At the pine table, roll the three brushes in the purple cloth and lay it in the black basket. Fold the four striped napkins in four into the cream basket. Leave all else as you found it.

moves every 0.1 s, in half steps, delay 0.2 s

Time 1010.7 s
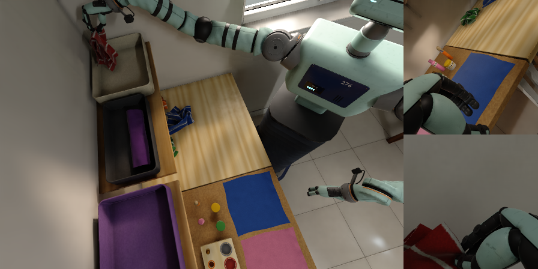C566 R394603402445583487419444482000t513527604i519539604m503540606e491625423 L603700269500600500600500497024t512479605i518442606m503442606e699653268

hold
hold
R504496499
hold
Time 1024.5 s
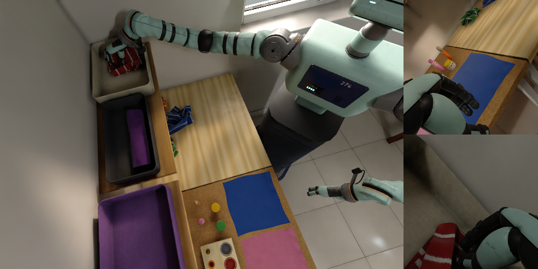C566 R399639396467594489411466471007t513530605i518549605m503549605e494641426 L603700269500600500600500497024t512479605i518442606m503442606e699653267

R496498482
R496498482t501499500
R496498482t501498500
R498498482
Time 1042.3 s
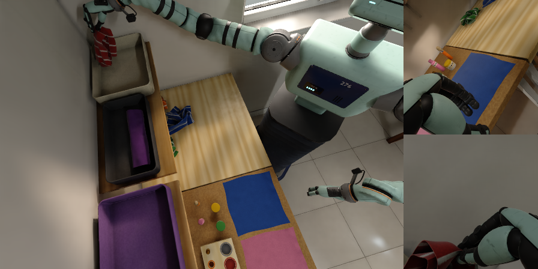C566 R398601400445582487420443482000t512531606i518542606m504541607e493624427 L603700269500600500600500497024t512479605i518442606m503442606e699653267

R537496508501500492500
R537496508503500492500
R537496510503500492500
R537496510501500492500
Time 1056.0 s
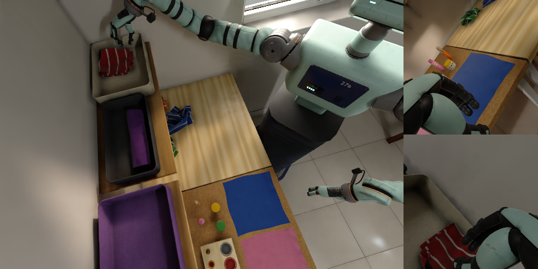C566 R420614399478597493407477471018t512524605i518555605m503555605e495629431 L603700269500600500600500497024t512479605i518442606m503442606e699653267

R502498501501500498500
R507496498t500498500i500502500m500502500
R534498480500498500500t500495500i500504500m500504500
R562500462500496500500i500504500
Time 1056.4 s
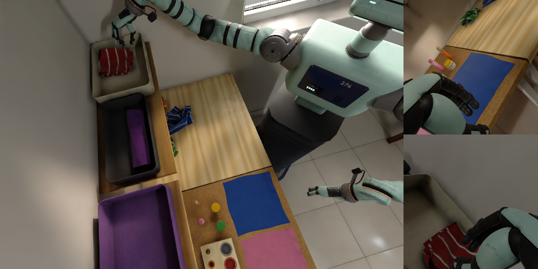C566 R421614399480598493407479470018t512524605i518555605m503555605e495629431 L603700269500600500600500497024t512479605i518442606m503442606e699653267

R572500457500496500500
R572500457501496498500
R570500454499494497500
R569502454499494497500
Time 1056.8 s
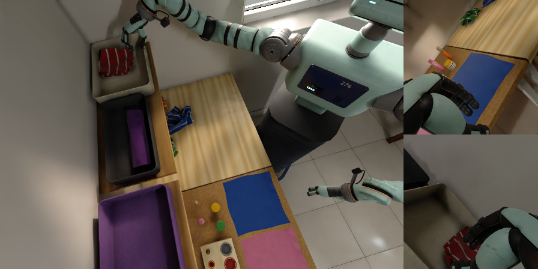C566 R433615391479598493408478468026t512520605i518559605m503559605e497632434 L603700269500600500600500497024t512479605i518442606m503442606e699653267

R563514458499494497500
R559526463499494497500e506518506
R556530466498492499500
R556532466500492500500
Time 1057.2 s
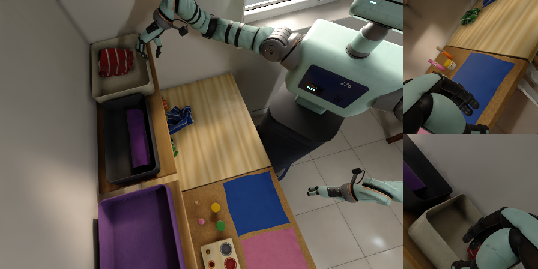C566 R447618381480598493409479465027t512519605i518559605m503559605e499632438 L603700269500600500600500497024t512479605i518442606m503442606e699653267

R556534466501494498500
R553534467499494497500
R538544475499494497500
R523556482501496496500e506542496
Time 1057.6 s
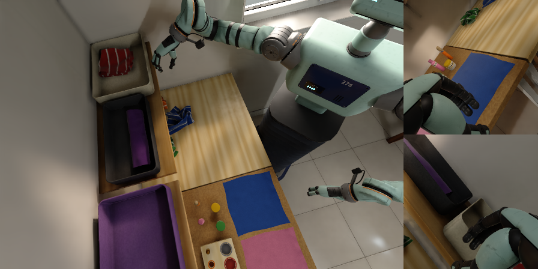C566 R459626374480598492411478461027t512519605i518559605m503559605e500636439 L603700269500600500600500497024t512479605i518442606m503442606e699653268

R518562485501496496500
R518562485499496496500
R517560487501496496500
R517562487501496496500
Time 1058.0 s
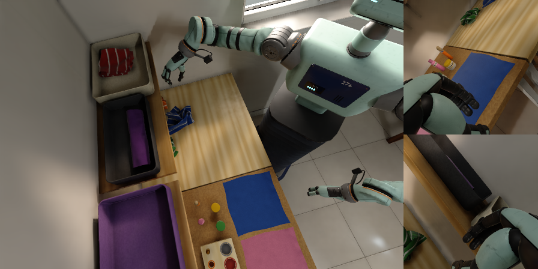C566 R464639369482598492412480458027t512519605i518559605m503559605e502645440 L603700269500600500600500497024t512479605i518442606m503442606e699653268

R511566491501498496500e520558492
R504570495501498496500e525566489
R499574496501498496500e529564491
R499576497501498496500e534560493
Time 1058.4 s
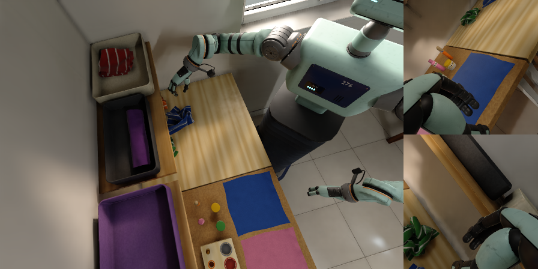C566 R466654366485599492412483455027t512519605i518559605m503559605e506655439 L603700269500600500600500497024t512479605i518442606m503442606e699653268

R498576499503498497500e537556491
R498574499503498497500e537550491
R499574497501498496500e537546491
R499574497501498496500e536542493
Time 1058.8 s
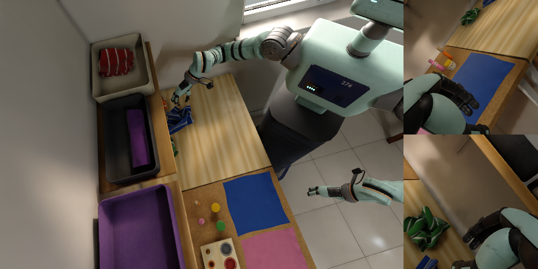C566 R466669366488599493412486454027t512519605i518559605m503559605e513669437 L603700269500600500600500497024t512479605i518442606m503442606e699653268

R489574496504496495500e527534490
R477574492504496495500
R473572491501498496500
R473570491501498496500
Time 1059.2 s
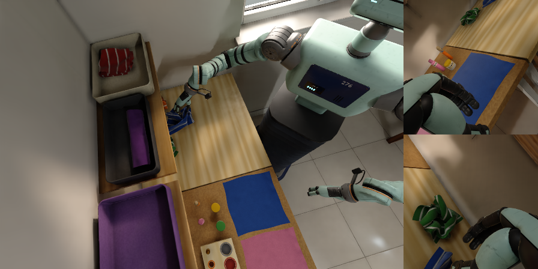C566 R464689365492600496413491451027t512519605i518559605m503559605e520678435 L603700269500600500600500497024t512479605i518442606m503442606e699653267

R475570494504496495500
R473568493
R461558489501500496500
R449550487501500496500
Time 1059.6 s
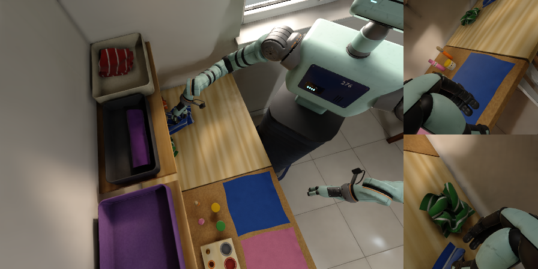C566 R458705363496600498414496449027t512519605i518559605m503559605e522682431 L603700269500600500600500497024t512479605i518442606m503442606e699653267

R444546485501500496500
R448542486
R468522494500500500500
R490502499
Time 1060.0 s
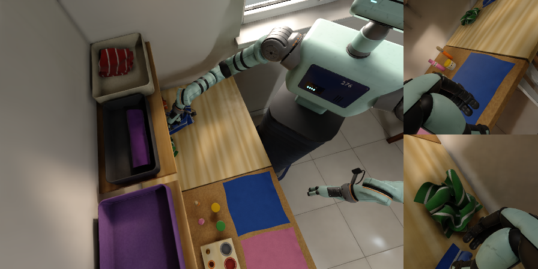C566 R447718359500600499414500449027t512519605i518559605m503559605e518683424 L603700269500600500600500497024t512479605i518442606m503442606e699653267

hold
hold
hold
hold
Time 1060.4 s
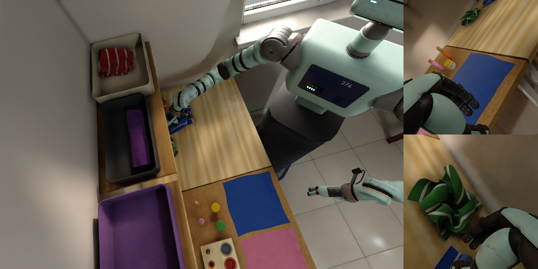C566 R444720359500600500414500449027t512519605i518559605m503559605e516682421 L603700269500600500600500497024t512479605i518442606m503442606e699653268

R500498500
R497498501
hold
hold
hold
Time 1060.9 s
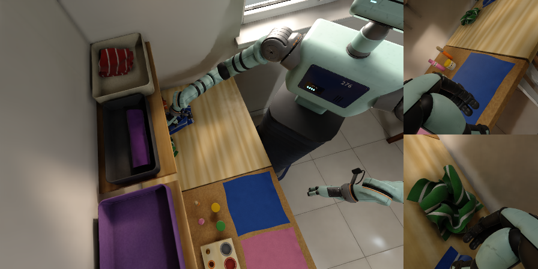C566 R443720359500600499414500449027t512519605i518559605m503559605e516682420 L603700269500600500600500497024t512479605i518442606m503442606e699653267

R494516504
R485534506
R483540507
R484538509
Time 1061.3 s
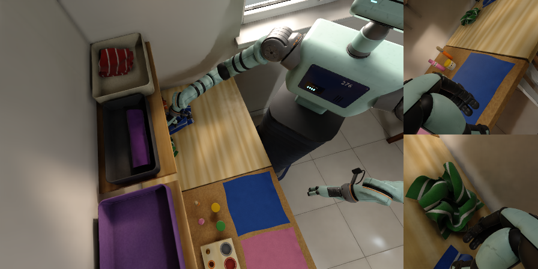C566 R442723359500600499414500449027t512519605i518559605m503559605e516682420 L603700269500600500600500497024t512479605i518442606m503442606e699653268

R489530507
R497520503
R499516502
R499516502
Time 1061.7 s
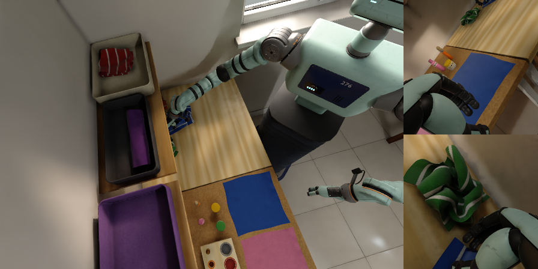C566 R439731360500600499414500449027t512519605i518559605m503559605e516683418 L603700269500600500600500497024t512479605i518442606m503442606e699653267

hold
R502500501
hold
Rt501501500
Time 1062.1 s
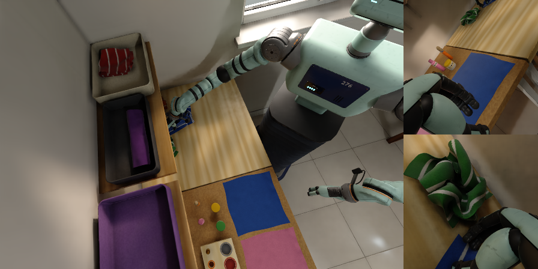C566 R439733360500600499414499449027t512519605i518559605m503559605e516683417 L603700269500600500600500497024t512479605i518442606m503442606e699653268

Rt501505500i500497500m500498500
Rt501507500i500495500m500496500
Rm500496500
Rt500506500i500495500m500496500
Rt500506500i500495500m500496500
Rt500506500i500495500m500496500
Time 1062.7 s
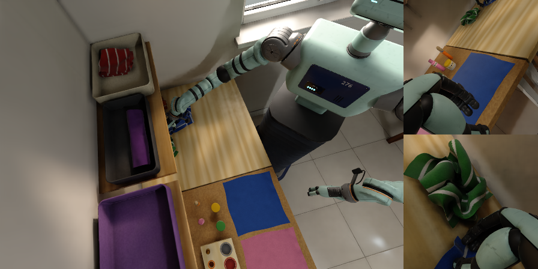C566 R439733360500600499414500449018t513524605i518554605m503555605e516683417 L603700269500600500600500497024t512479605i518442606m503442606e699653267

Rt500506499i500495500m500495500
Rt500506499i500495500m500495500
Rt500506500i500495500m500495500
Ri500494500m500495500
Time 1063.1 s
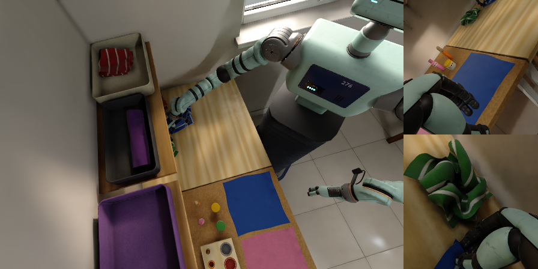C566 R439733360500600499414500449007t512530605i518549606m503551605e516683417 L603700269500600500600500497024t512479605i518442606m503442606e699653267

Rt500504500i500494500m500495500
Rt500506500i500494499m500494500
Ri500493498m500493499
Rt500503499i499496499m500493499
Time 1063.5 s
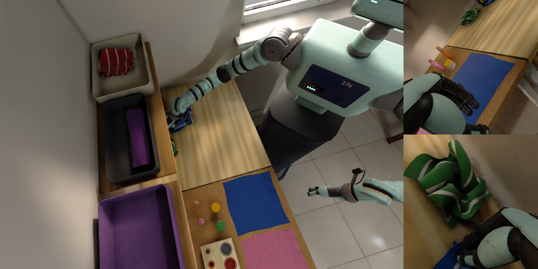C566 R439733360500600499414499449000t512533605i518544606m503547606e516683417 L603700269500600500600500497024t512479605i518442606m503442606e699653267

Rt501510497i499493497m500495498
Rt501516495i498490496m501495497
Rt502519495i498490496m501495498
Rm501495497
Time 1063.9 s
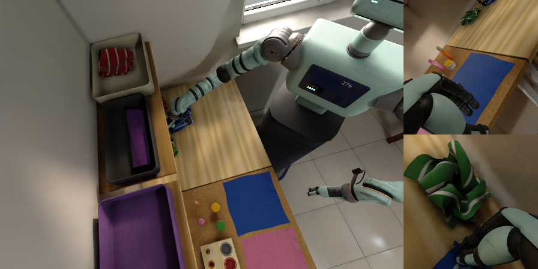C566 R439733360499600499414499449000t512531606i518542605m503543606e516683417 L603700269500600500600500497024t512479605i518442606m503442606e699653267

hold
hold
hold
R506496500
R509488499
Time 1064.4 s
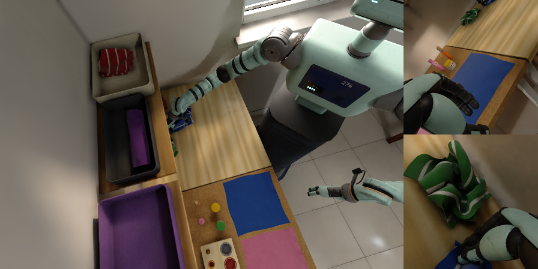C566 R439733360499600499414499449000t511532606i516543606m504544606e516683417 L604700269500600500600500497024t512479605i518442606m503442606e699653267

R510482497
R511478498
R511476498
R513478494
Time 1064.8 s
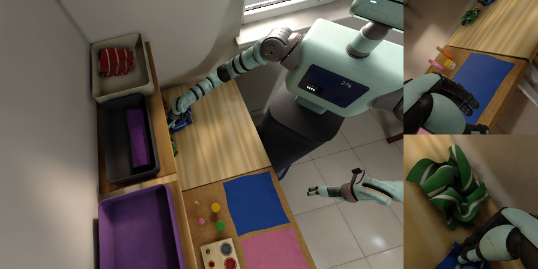C566 R440731360500600499414500449000t511532606i516543606m504544606e516684417 L603700269500600500600500497024t512479605i518442606m503442606e699653267

R525482487500498500500
R537484483500496500500
R543484479500494500500
R544482477500492500500
